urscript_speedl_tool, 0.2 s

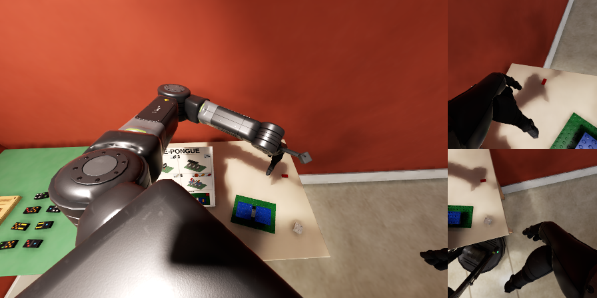R 471 414 -24, -59 77 -25, 46 57 67, 96, tips 15 -12 123, 21 106 124, 4 106 125, -13 107 122, -28 104 102. L 198 500 315, 2 99 -13, -63 -9 -77, 60, tips 15 4 124, 15 -97 126, 6 -43 74, -10 -40 66, -21 -39 60. Base. Head 40 52. Camera 722, 0 79 62, 100 0 0

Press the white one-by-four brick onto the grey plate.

speedl(in_tool([0.000, 0.000, 0.000, 0.00, 0.00, 0.00]), a=5) # right
rq_move(0) # right
set_thumb([0.000, 0.000, 0.000]) # right
set_index([0.000, 0.000, 0.000]) # right
set_middle([0.000, 0.000, 0.000]) # right
set_ring([0.000, 0.000, 0.000]) # right
set_little([0.000, 0.000, 0.000]) # right
speedl(in_tool([-0.162, -0.060, 0.010, 0.01, 0.07, 0.07]), a=5) # left
rq_move(98) # left
set_thumb([0.000, 0.000, 0.000]) # left
set_index([0.000, 0.000, 0.000]) # left
set_middle([0.000, 0.000, 0.000]) # left
set_ring([0.000, 0.000, 0.000]) # left
set_little([0.000, 0.000, 0.000]) # left
set_base([0.000, 0.000, 0.00])
set_head([0.00, 0.00])
